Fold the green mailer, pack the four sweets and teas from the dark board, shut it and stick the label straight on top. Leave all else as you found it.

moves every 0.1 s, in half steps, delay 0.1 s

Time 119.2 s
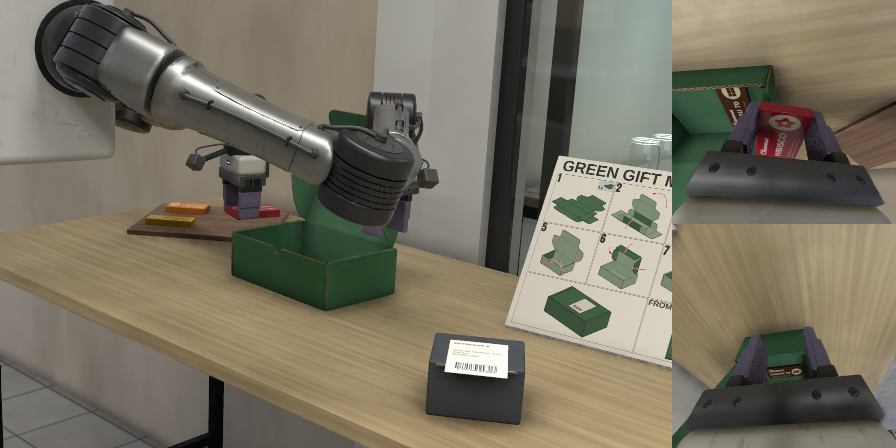C514 R526598632500600500428500431046e514560552 L466608694500600500450500587056e406567750

L579498424498484499500e584508433
L579498424500484500500
L578498426501484498500
L574496428501484498500
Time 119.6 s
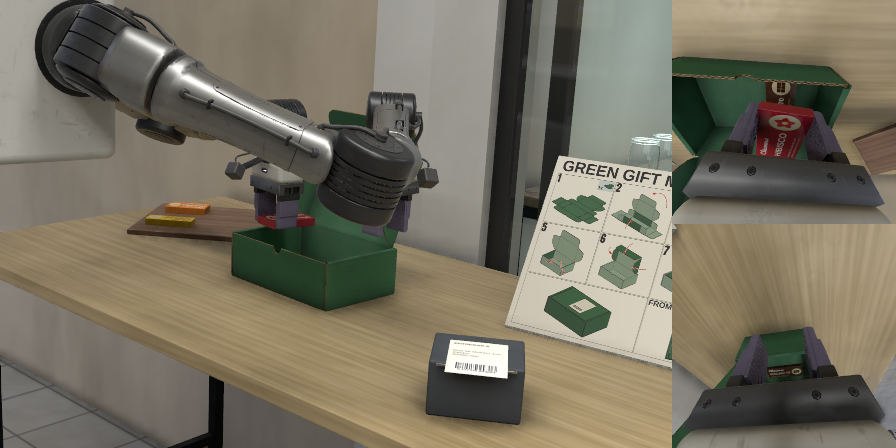C514 R526598632500600500428500431046e514560552 L483608677499600500439500580056e425570734

L559496443501486498500
L542498462499490497500
L521500483
L504500495
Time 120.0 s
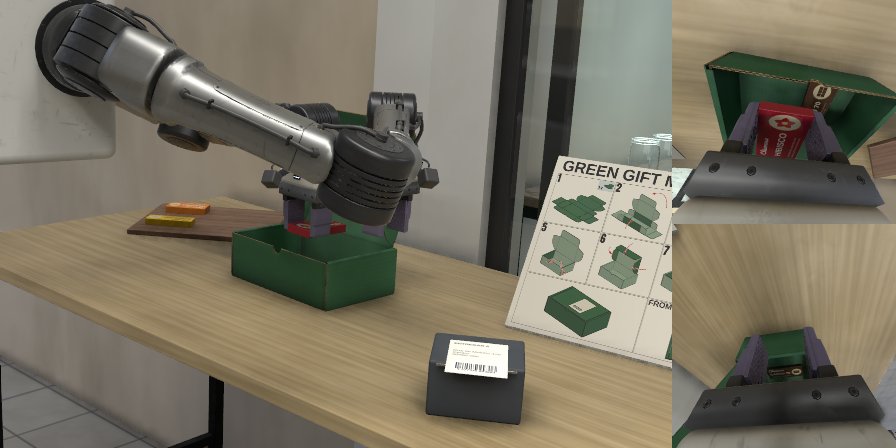C514 R526598632500600500428500431046e514560552 L496607664500600500432500573056e436569720

hold
hold
L507518503
L510538507
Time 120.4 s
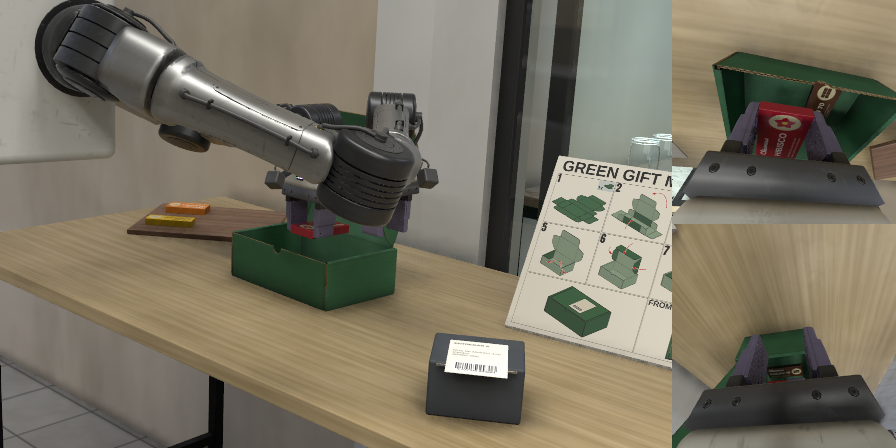C514 R526598632500600500428500431046e514560552 L496607663500600500431501573056e437569720

L506558505
L504574502e492524490
L502582501
L502576501
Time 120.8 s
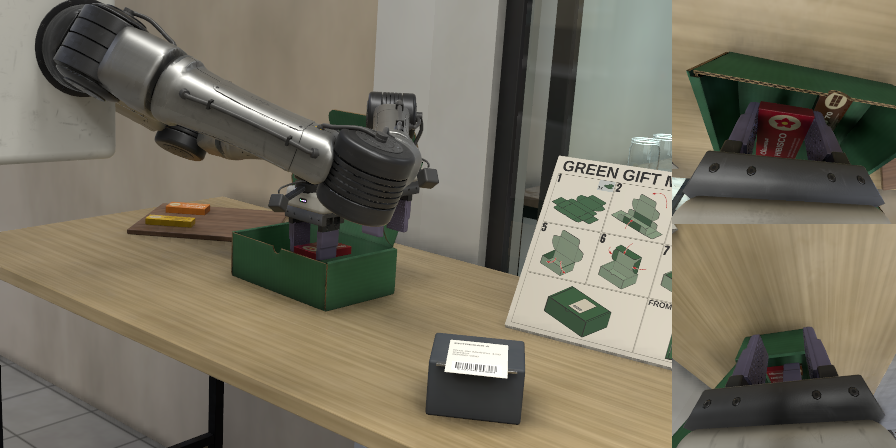C514 R526598632500600500428500431046e514560552 L498619664500600500431500573056e435574718

L500560500500500500500
L500540500500500500513
L499520502
L499506502
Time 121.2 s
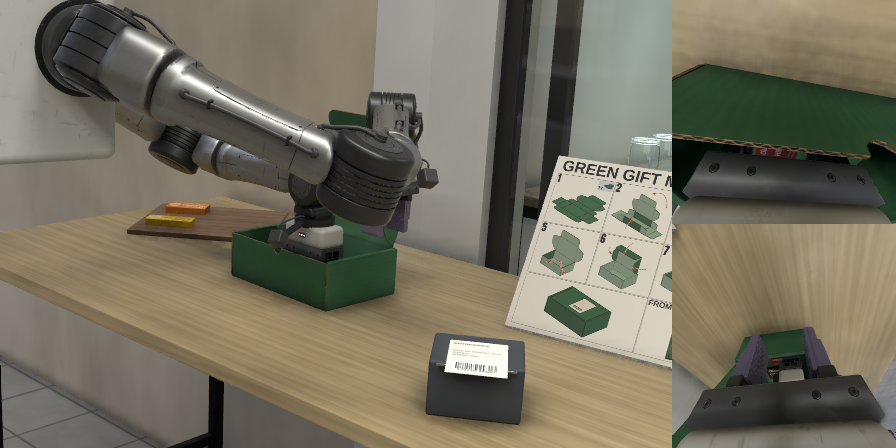C514 R526598632500600500428500431046e514560552 L498633664500600499431500573056e434579714

hold
hold
hold
hold
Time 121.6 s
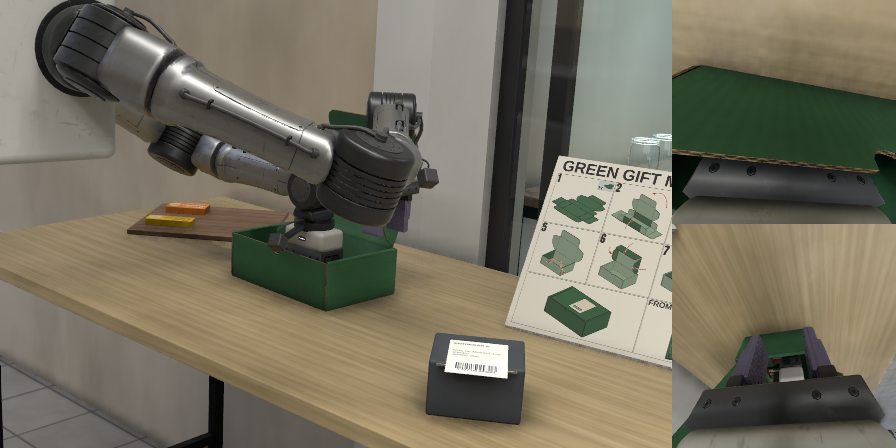C514 R526598632500600500428500431046e514560552 L498634665500600500431500573069e433579714

hold
L499454497
L497408497e514462522
L496390498e517452525
L488396503500502500500
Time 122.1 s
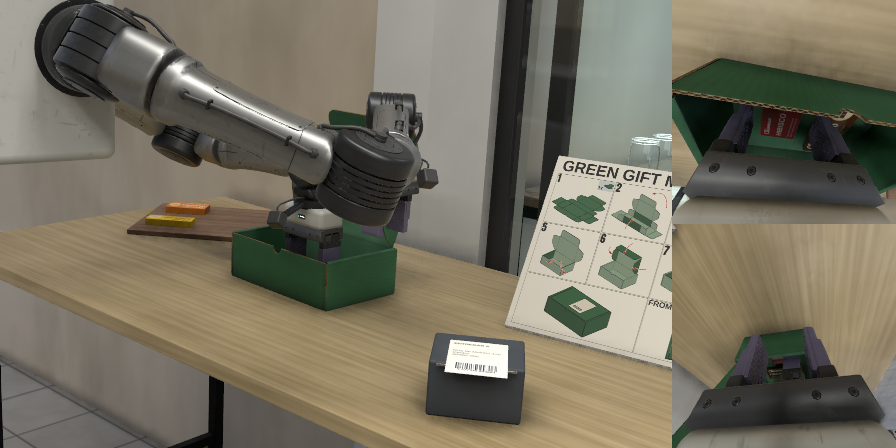C514 R526598632500600500428500431046e514560552 L497621664500600500431501573069e435576717

L465424524500508500500
L440456550501512503500
L425482567501516503500
L422498574500516500500
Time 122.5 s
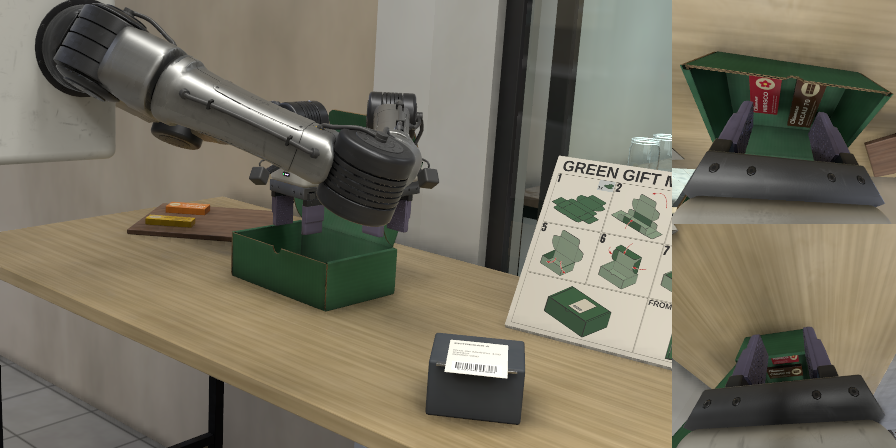C514 R526598632500600500428500431046e514560552 L488607671500600500436500577069e432570726

L422506574500516500500
L421506576499518502505e418490573
L421506576499518502500e416482569
L423504577500518500507e410484562
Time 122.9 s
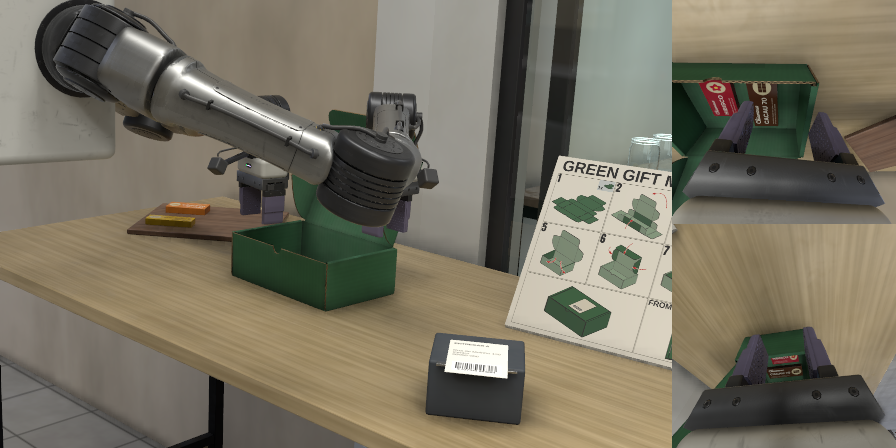C514 R526598632500600500428500431046e514560552 L472607688500600500447501585069e415569743

L423506577502518501500
L427506579501516503500
L439506586499516502500
L451504594500518500500
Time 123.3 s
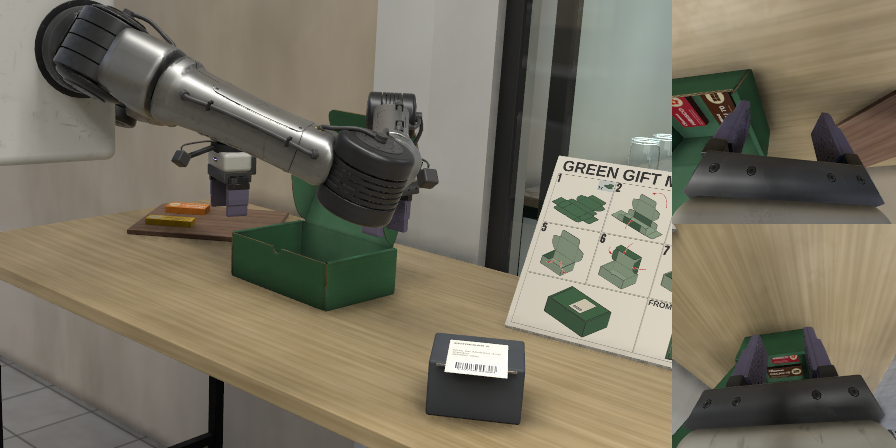C514 R526598632500600500428500431046e514560552 L457608703500600500457500590076e395565756

L457504599500518500500
L460504598500516500500
L461506601500516500500
L461506601502516501500e430464514
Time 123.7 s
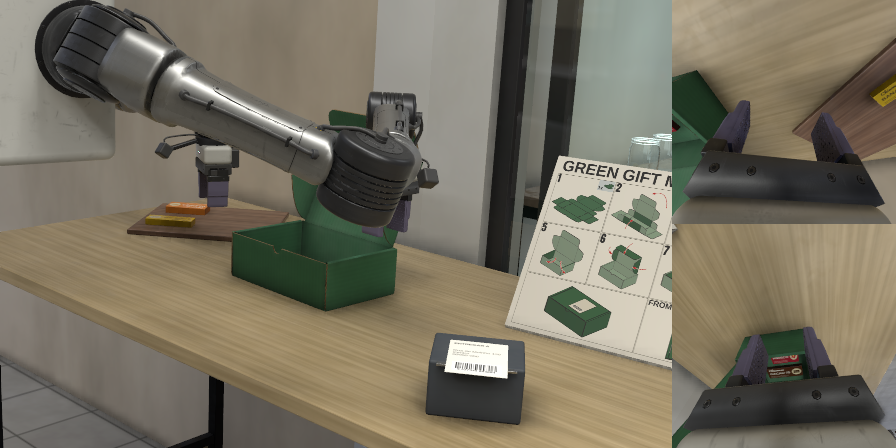C514 R526598632500600500428500431046e514560552 L446609727500600500471501596076e375559763

L461504599502516501500e436464510
L461504599500516500500
L460504598500516500500
L460504598500516500500
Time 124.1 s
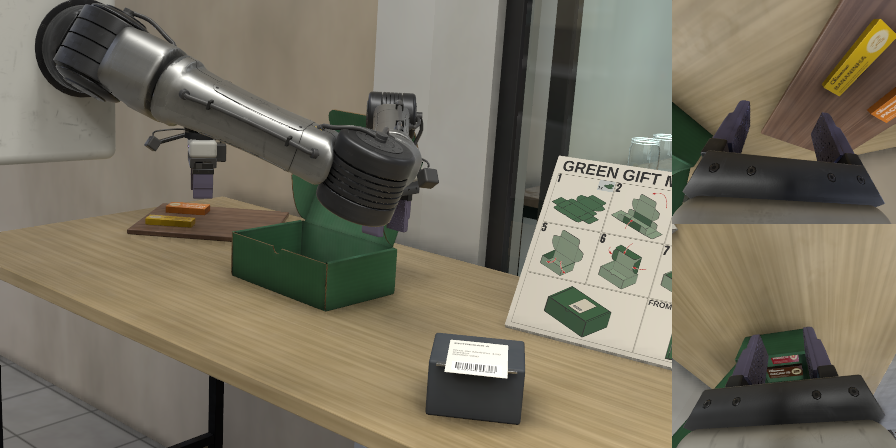C514 R526598632500600500428500431046e514560552 L439610747500600500481500598076e360552765

L461504601502518501500
L461504601502518501500
L461504601500516500500
L460504598500516500500
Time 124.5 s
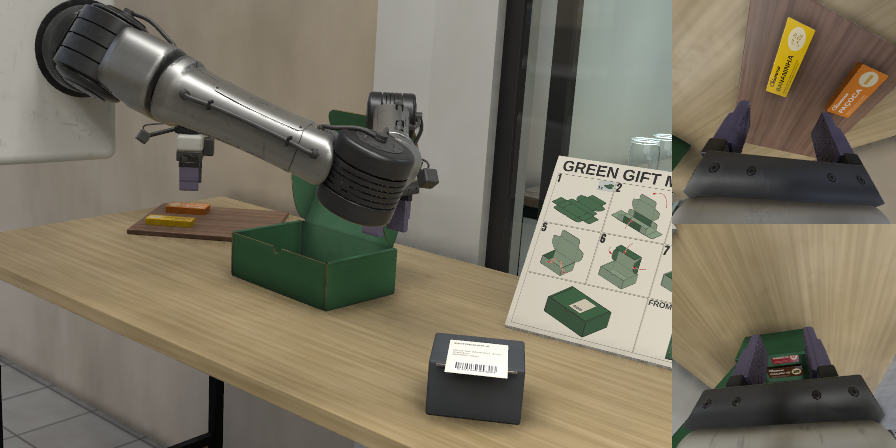C514 R526598632500600500428500431046e514560552 L429611771500600500496500600076e351548765

L460506598502518501500
L463504595502516501500
L472502575500512500500
L480502553501508498500e501490503
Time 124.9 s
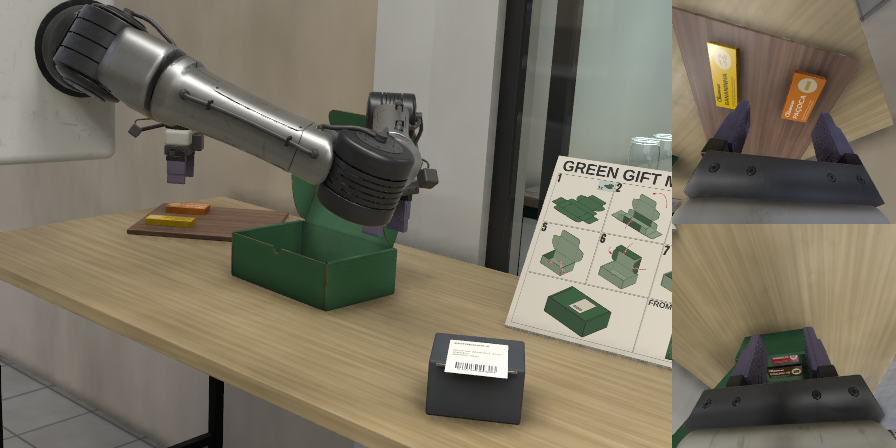C514 R526598632500600500428500431046e514560552 L421612793499600499508501600076e347546765

L490502526e501490503
L497500507502502501500e500498500
hold
hold
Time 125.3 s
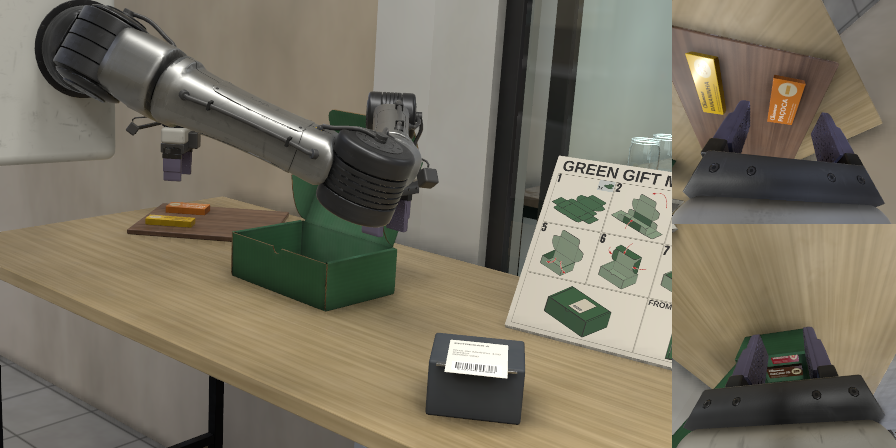C514 R526598632500600500428500431046e514560552 L419613798500600500511500599076e347545765

L498530504
L497558507500502500500
L497570503
L497568501500502500500
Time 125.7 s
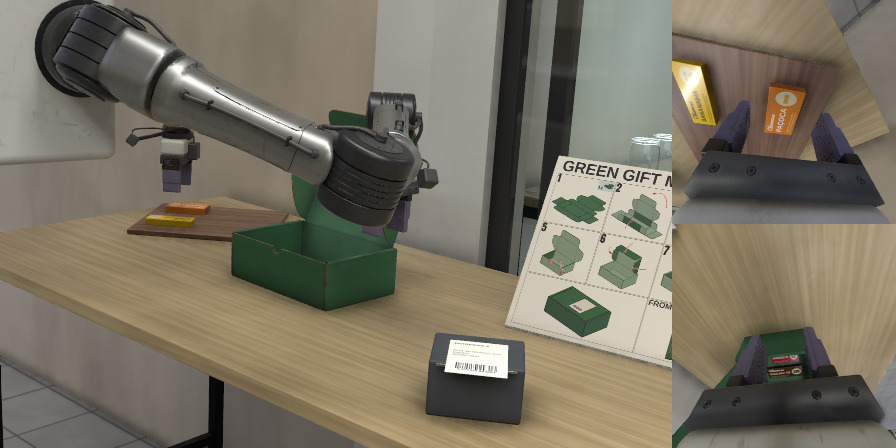C514 R526598632500600500428500431046e514560552 L419621798500600500512500599076e349547765

L497554501
L500534500
L500518500
hold
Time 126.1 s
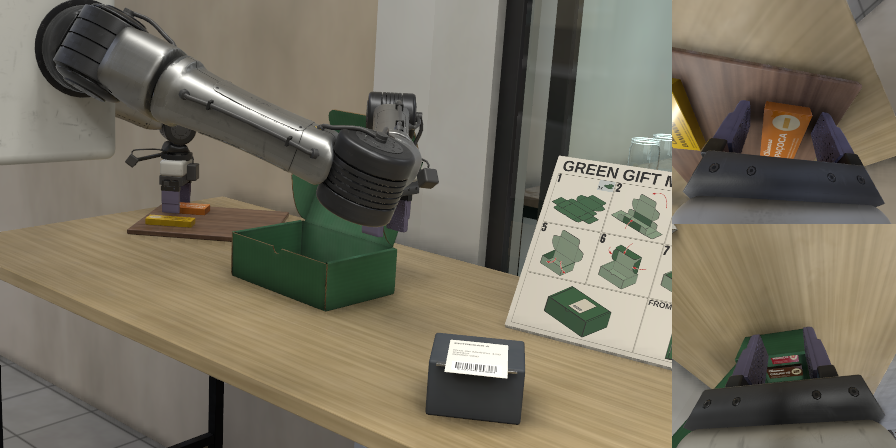C514 R526598632500600500428500431046e514560552 L419631798500600500513500599076e352552764

hold
L500498500500500500495
hold
hold
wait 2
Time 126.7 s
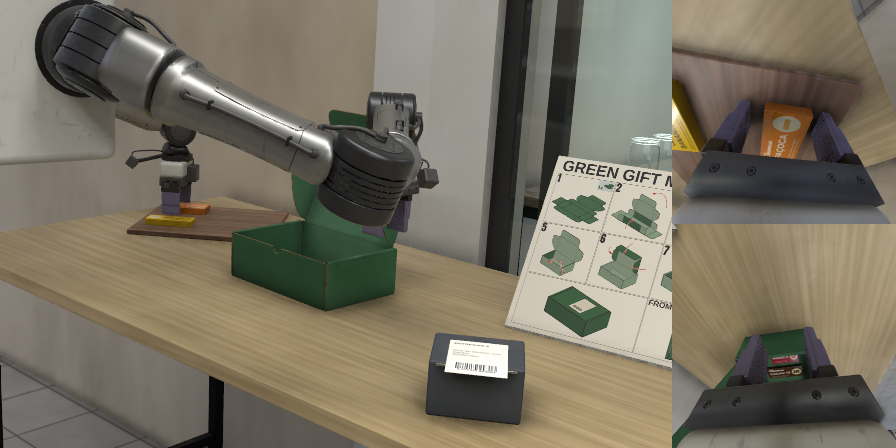C514 R526598632500600500428500431046e514560552 L419631798500600500513500599072e352553764

L500500500500500500495
hold
L500500500500500500495
hold
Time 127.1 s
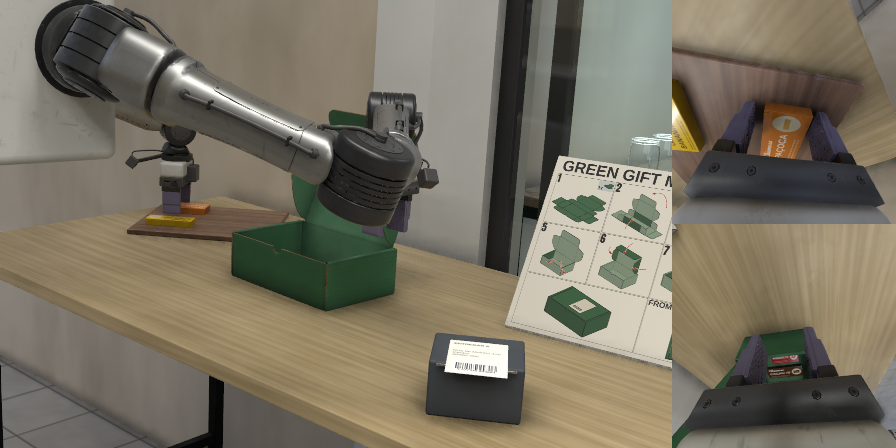C514 R526598632500600500428500431046e514560552 L419631798500600500513500599066e352553764

L500500500500500500495
hold
L500500500500500500495
hold
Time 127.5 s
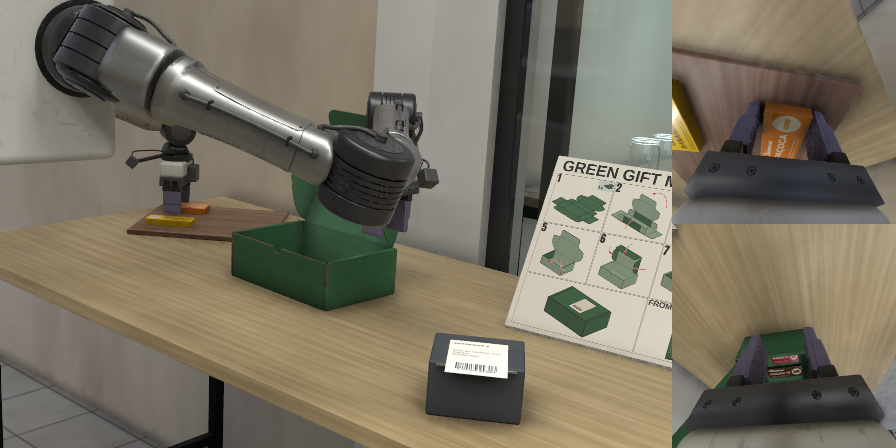C514 R526598632500600500428500431046e514560552 L419631798500600500513500599056e352553764

L500500500500500500495
hold
hold
L500500500500500500495
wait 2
L500474500
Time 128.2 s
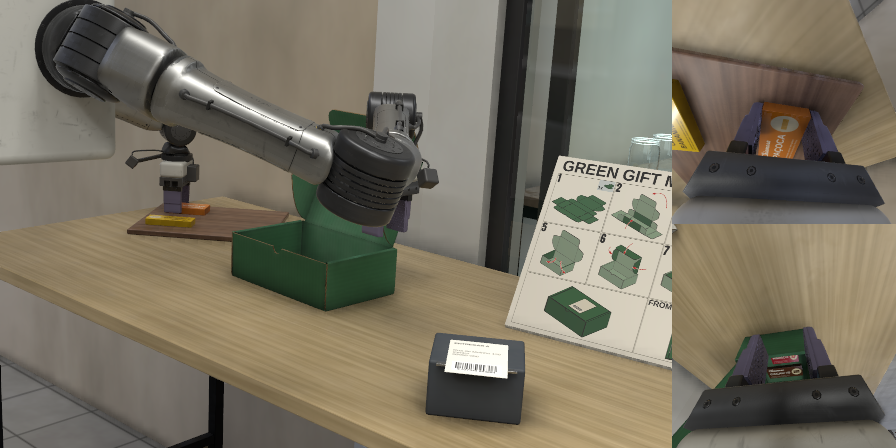C514 R526598632500600500428500431046e514560552 L419631798500600500513500599049e352553764

L500446500
L501418503500496500500
L502402496500490500500
L513412466500484500500
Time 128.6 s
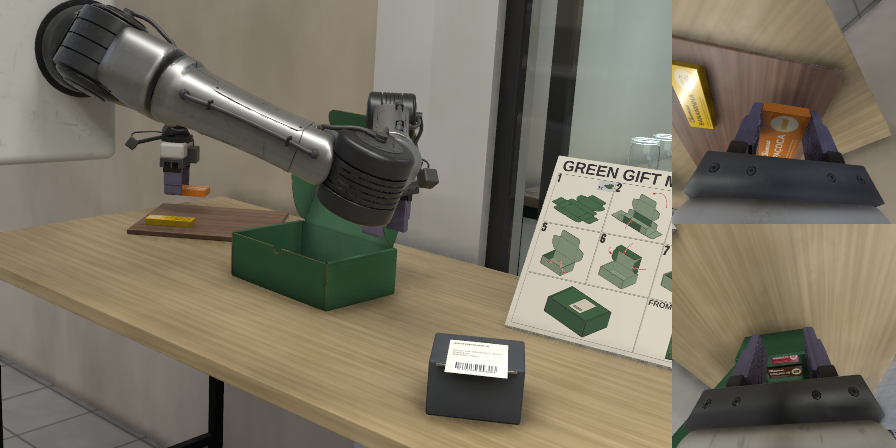C514 R526598632500600500428500431046e514560552 L419621798500600500511500599049e349548765

L525438435498482499500
L536470411498482499500e501488503
L539492399500484500500
L541500396500484500500
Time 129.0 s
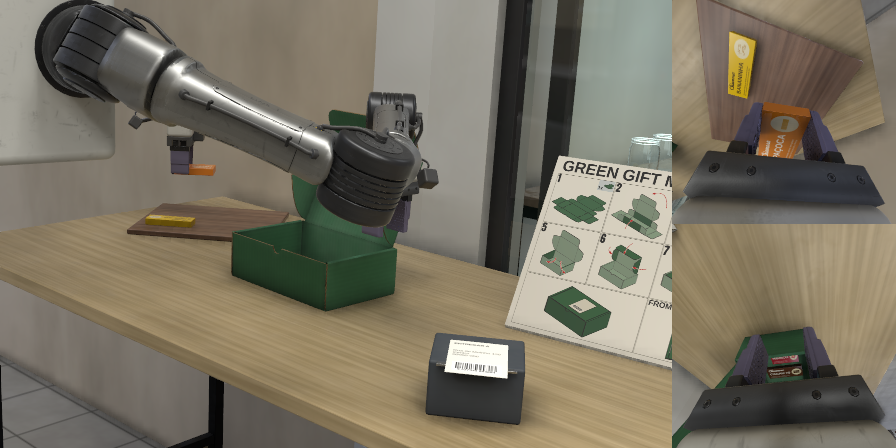C514 R526598632500600500428500431046e514560552 L424607783500600500497500600049e346543765

L540504397497484501500
L542504398497484501500
L542504398498484499500
L540504397500484500500
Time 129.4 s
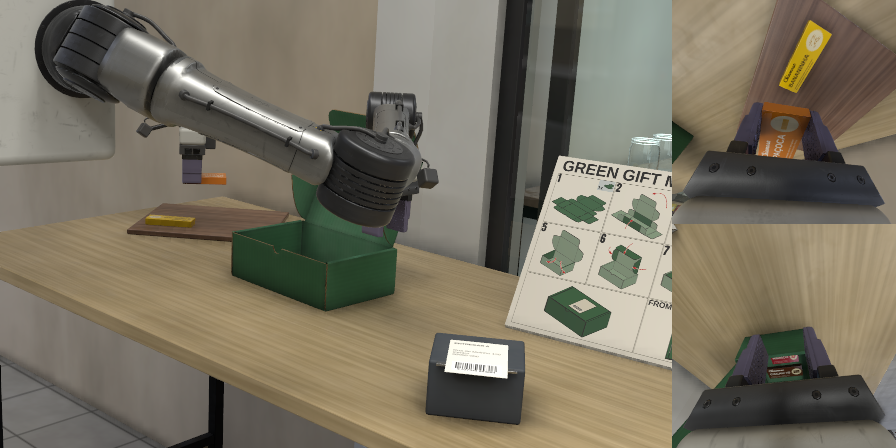C514 R526598632500600500428500431046e514560552 L433607761500600500485500599049e351547765

L538502397500484500500
L540502397498484499500e560520499
L542502398498484499500e566526495
L541502400500484500500e572530491
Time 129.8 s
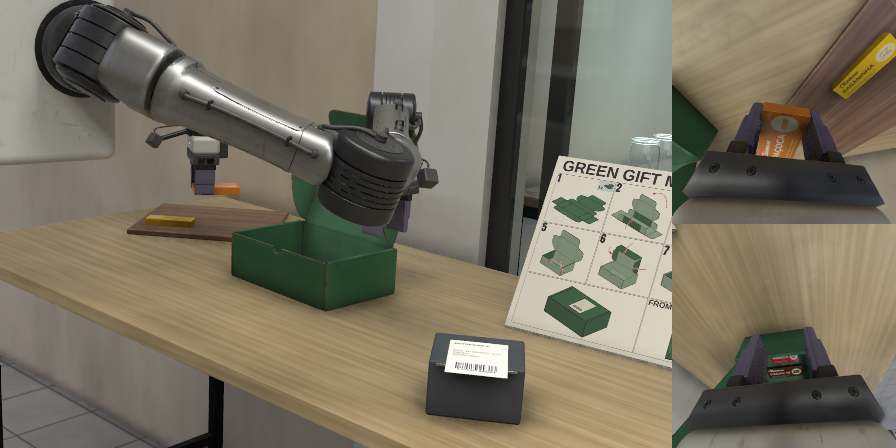C514 R526598632500600500428500431046e514560552 L441608738500600500473500596049e363552765

L539504399500484500500
L540502397500484500500
L544502399498484499500
L551502402498486499500
